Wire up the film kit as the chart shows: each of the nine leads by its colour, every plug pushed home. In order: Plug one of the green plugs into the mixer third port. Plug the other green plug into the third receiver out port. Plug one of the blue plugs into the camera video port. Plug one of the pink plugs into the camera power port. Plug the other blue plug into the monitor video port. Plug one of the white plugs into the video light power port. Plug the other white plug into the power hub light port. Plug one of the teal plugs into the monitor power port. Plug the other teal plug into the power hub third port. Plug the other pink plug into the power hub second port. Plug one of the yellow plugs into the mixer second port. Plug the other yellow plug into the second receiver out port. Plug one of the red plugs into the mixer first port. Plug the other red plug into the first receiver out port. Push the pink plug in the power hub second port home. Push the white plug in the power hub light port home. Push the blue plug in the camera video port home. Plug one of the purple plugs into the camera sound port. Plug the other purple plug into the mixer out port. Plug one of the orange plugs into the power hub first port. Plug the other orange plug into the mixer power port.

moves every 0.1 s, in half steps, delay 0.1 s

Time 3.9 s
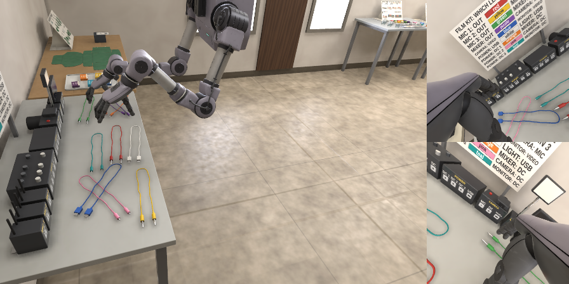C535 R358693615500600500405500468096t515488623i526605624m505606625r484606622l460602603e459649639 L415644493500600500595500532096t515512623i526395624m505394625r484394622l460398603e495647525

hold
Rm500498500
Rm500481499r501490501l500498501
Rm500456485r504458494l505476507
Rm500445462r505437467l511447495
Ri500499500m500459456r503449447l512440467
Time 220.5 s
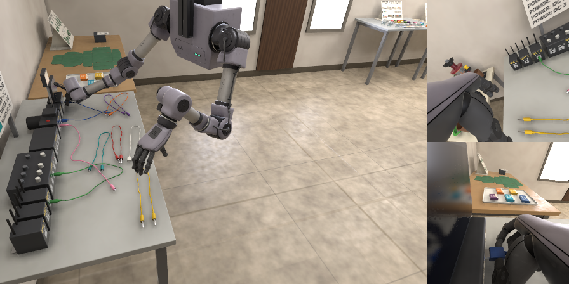C535 R295720649453588501507503600005t511531607i522559610m505545563r488543556l472540551e393653634 L454661448500600500573500569096t515512623i526394624m505394625r484394622l460398603e513663511

R488494495t508518492i499481487
R488494495
R486492496
hold
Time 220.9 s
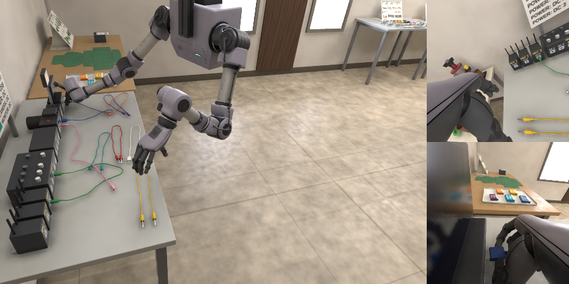C535 R295720649453588501507503600005t511531607i522559610m505545563r488543556l472540551e392653633 L454661448500600500573500569096t515512623i526394624m505394625r484394622l460398603e513663511

R485492495
hold
R484492493
hold
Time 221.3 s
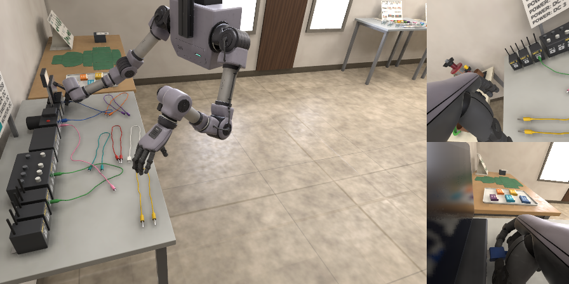C535 R294719649453588501507503600005t511531607i522559609m505545563r488543556l472540551e392652633 L454661448500600500573500569096t515512623i526394624m505394625r484394622l460398603e513663511

R484492493
R485494495
hold
R485496495
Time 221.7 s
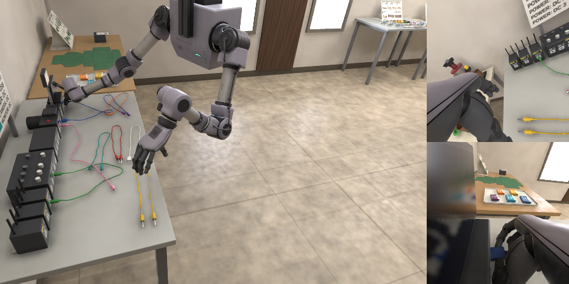C535 R294719648453588501507503600005t511531607i522559609m505545563r488543556l472540551e391652632 L454661448500600500573500569096t515512623i526394624m505394625r484394622l460398603e513663511

R483496494
hold
R481494495
hold
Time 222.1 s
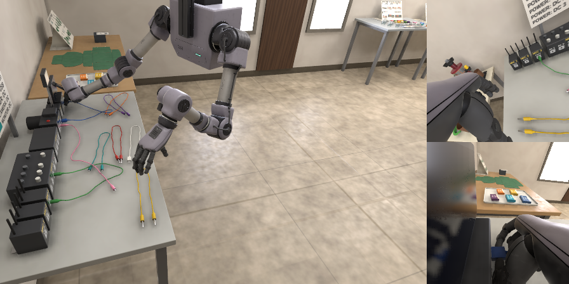C535 R293720648454589501507503600005t511531607i522559609m505545563r488543556l472540551e390651630 L454661448500600500573500569096t515512623i526394624m505394625r484394622l460398603e513663511

R495496499t507518493i499483490
R495494499
R493494500
hold
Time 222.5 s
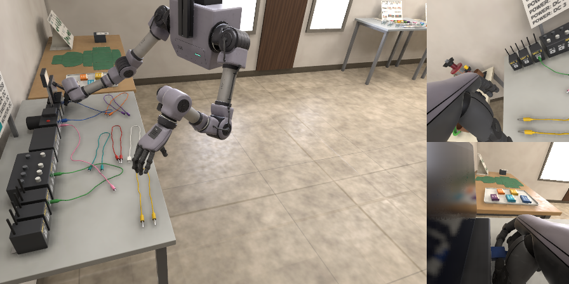C535 R293719648453588500507503600005t511532607i522559609m505545563r488543556l472540551e391652632 L454661448500600500573500569096t515512623i526394624m505394625r484394622l460398603e513663511

hold
hold
R495494499
R496494500
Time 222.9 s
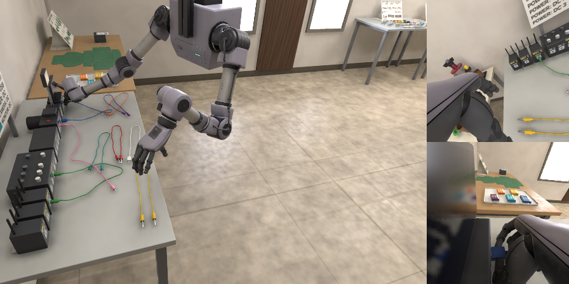C535 R293719648453588500507503600005t511532607i522559609m505545563r488543556l472540551e391652632 L454661448500600500573500569096t515512623i526394624m505394625r484394622l460398603e513663511

R497496502
R498498501
hold
R498498501
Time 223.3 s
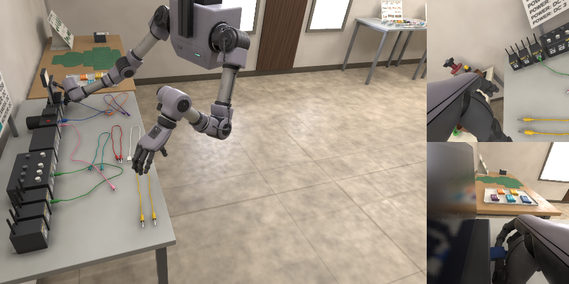C535 R294719648453588500506503600005t511532607i522559610m505545563r488543556l472540551e392652633 L454661448500600500573500569096t515512623i526394624m505394625r484394622l460398603e513663511

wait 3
R501498502
R503498501
R503498501
R505498501t507519491i499481488
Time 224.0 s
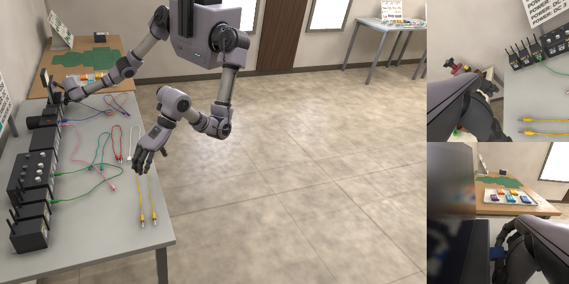C535 R294719648453588500506503600005t511532608i522559610m505545563r488543556l472540551e392652633 L454661448500600500573500569096t515512623i526394624m505394625r484394622l460398603e513663511

hold
R504500502
hold
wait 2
R501500502
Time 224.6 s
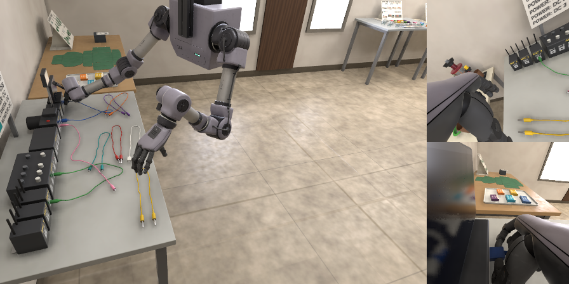C535 R294719648453588500506503600005t512531608i522559610m505545563r488543556l472540551e392653633 L454661448500600500573500569096t515512623i526394624m505394625r484394622l460398603e513663511

hold
hold
hold
R500500500
hold
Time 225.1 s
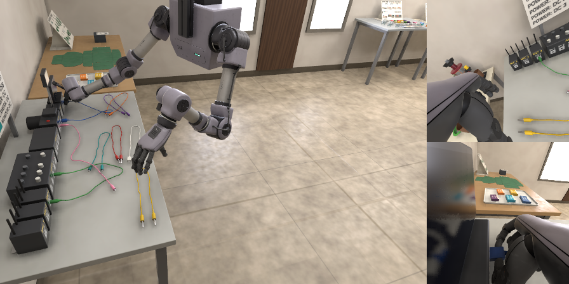C535 R294719648453588500506503600005t511531608i522559610m505545563r488543556l472540551e392653633 L454661448500600500573500569096t515512623i526394624m505394625r484394622l460398603e513663511

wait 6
Rt505516493i499484490
Rt502506498i499493497
R500500500t500499500i500500501
Ri500501500
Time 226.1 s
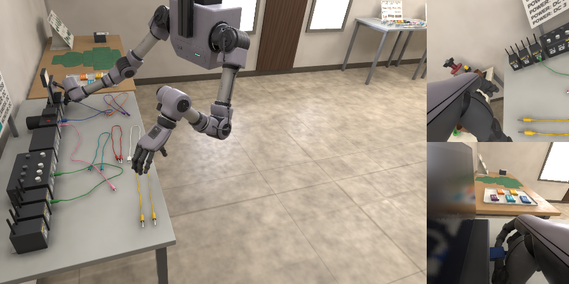C535 R294719648453588500507503600005t511531608i522559610m505545563r488543556l472540551e392653633 L454661448500600500573500569096t515512623i526394624m505394625r484394622l460398603e513663511

hold
Rt501500499i500501499
Rt500498499i500502499
Rt502494500i501508499m500499503r500499502l500499502
Rt503491502i501510499m500499506r500499505l500499504
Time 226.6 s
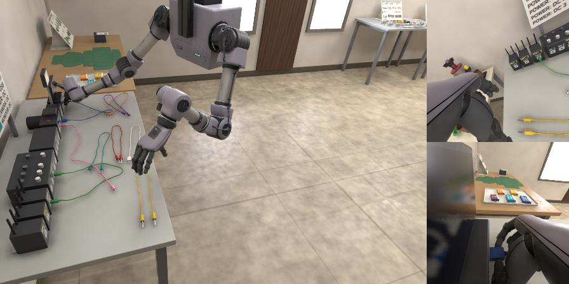C535 R294719648453588500506503600010t511528607i522562610m505545563r488543556l472540551e392653633 L454661448500600500573500569096t515512623i526394624m505394625r484394622l460398603e513663511

Rt504495501i501506500r500498506l500499504
Rt503500500i500501500m500500506r500498506l500499505
Rt502503499m500500506r500499505l500499504
Rt501503500l500499504
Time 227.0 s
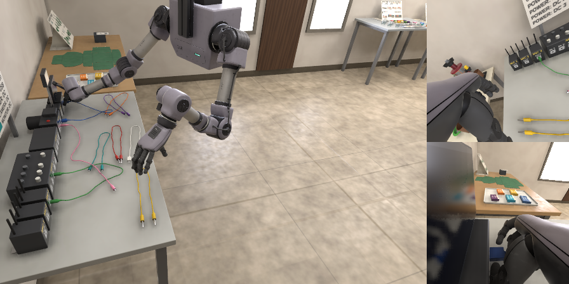C535 R294719648453588500506503600018t515523608i523569610m505543571r489540564l473538557e392653633 L454661448500600500573500569096t515512623i526394624m505394625r484394622l460398603e513663511

hold
Rr500500501
Rt501501500
hold
R500498500
R502490503501500497500t500499500
R505478504502502492500
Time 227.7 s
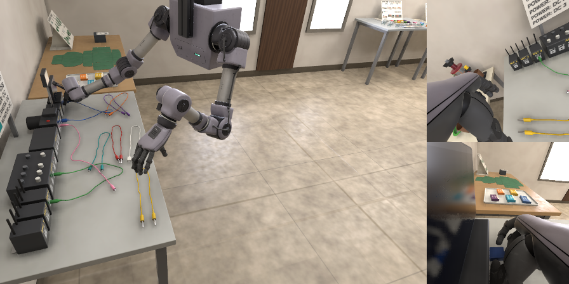C535 R294718648453588500506503600016t516525608i523569610m505543574r489540566l473538559e392653634 L454661448500600500573500569096t515512623i526394624m505394625r484394622l460398603e513663511

R508462505504500486500
R508448502503500482500
R516448504500498488500
R526454501495498496500
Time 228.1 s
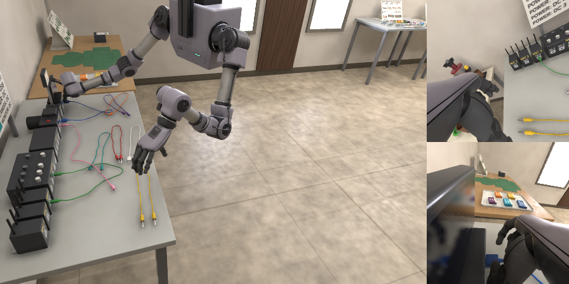C535 R296709649462592502507500600017t516524608i523569610m505543574r489540566l473538559e393652639 L454661448500600500573500569096t515512623i526394624m505394625r484394622l460398603e513663511

R540462497497494499500
R546464487497488499500
R553468480499482498500
R561474478502478496500
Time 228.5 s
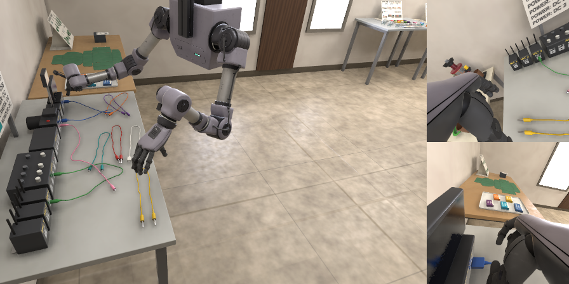C535 R305701647462593498500502600017t516524608i523569610m505543574r489540566l473538559e401655653 L454661448500600500573500569096t515512623i526394624m505394625r484394622l460398603e513663510

R572484472502474496500
R574494468500472496500
R575500470500470496500
R574502475497468495500
